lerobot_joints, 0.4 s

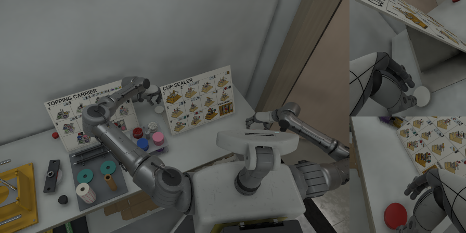R joints 16 64 -26 126 73 -60 -14, 511 -282 53, 1 1 -100, 49 87 1, 66, tips 12 10 134, 26 92 135, 7 92 135, -10 43 71. L joints 77 62 -87 85 120 -40 -41, 718 270 105, 1 -2 -100, -45 89 -2, 17, tips 16 -34 134, 26 -66 136, 7 -67 136, -11 -44 71. Torso joints 654. Base. Camera -190 231 1203, 59 -5 -81, -9 -100 -1
{"right_j1.pos": 15.6, "right_j2.pos": 63.7, "right_j3.pos": -25.7, "right_j4.pos": 126.2, "right_j5.pos": 72.8, "right_j6.pos": -60.5, "right_j7.pos": -14.0, "right_grip.pos": 63, "right_thumb_x.pos": 12.0, "right_thumb_y.pos": 10.0, "right_thumb_z.pos": 133.7, "right_index_x.pos": 25.9, "right_index_y.pos": 91.7, "right_index_z.pos": 135.3, "right_middle_x.pos": 7.0, "right_middle_y.pos": 91.8, "right_middle_z.pos": 135.4, "right_ring_x.pos": -10.4, "right_ring_y.pos": 43.2, "right_ring_z.pos": 71.0, "left_j1.pos": 77.1, "left_j2.pos": 62.3, "left_j3.pos": -86.6, "left_j4.pos": 84.7, "left_j5.pos": 120.2, "left_j6.pos": -39.9, "left_j7.pos": -41.1, "left_grip.pos": 16, "left_thumb_x.pos": 15.8, "left_thumb_y.pos": -33.9, "left_thumb_z.pos": 134.5, "left_index_x.pos": 25.6, "left_index_y.pos": -66.4, "left_index_z.pos": 135.9, "left_middle_x.pos": 7.1, "left_middle_y.pos": -67.2, "left_middle_z.pos": 135.5, "left_ring_x.pos": -10.6, "left_ring_y.pos": -43.7, "left_ring_z.pos": 71.5, "t1.pos": 653.5, "forward.pos": 0.0, "left.pos": 0.0, "turn_left.pos": 0.0}

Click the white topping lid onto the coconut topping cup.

{"right_j1.pos": 15.6, "right_j2.pos": 63.7, "right_j3.pos": -25.7, "right_j4.pos": 126.2, "right_j5.pos": 72.8, "right_j6.pos": -60.5, "right_j7.pos": -13.9, "right_grip.pos": 63, "right_thumb_x.pos": 11.6, "right_thumb_y.pos": 9.7, "right_thumb_z.pos": 133.6, "right_index_x.pos": 25.9, "right_index_y.pos": 91.0, "right_index_z.pos": 135.3, "right_middle_x.pos": 6.9, "right_middle_y.pos": 91.2, "right_middle_z.pos": 135.4, "right_ring_x.pos": -10.4, "right_ring_y.pos": 43.3, "right_ring_z.pos": 70.7, "left_j1.pos": 78.3, "left_j2.pos": 59.9, "left_j3.pos": -95.1, "left_j4.pos": 86.3, "left_j5.pos": 113.1, "left_j6.pos": -27.3, "left_j7.pos": -22.9, "left_grip.pos": 49, "left_thumb_x.pos": 12.7, "left_thumb_y.pos": -15.6, "left_thumb_z.pos": 134.5, "left_index_x.pos": 25.5, "left_index_y.pos": -86.1, "left_index_z.pos": 135.6, "left_middle_x.pos": 7.1, "left_middle_y.pos": -85.7, "left_middle_z.pos": 135.5, "left_ring_x.pos": -10.6, "left_ring_y.pos": -43.7, "left_ring_z.pos": 71.6, "t1.pos": 653.3, "forward.pos": 0.1, "left.pos": -0.1, "turn_left.pos": 0.0}
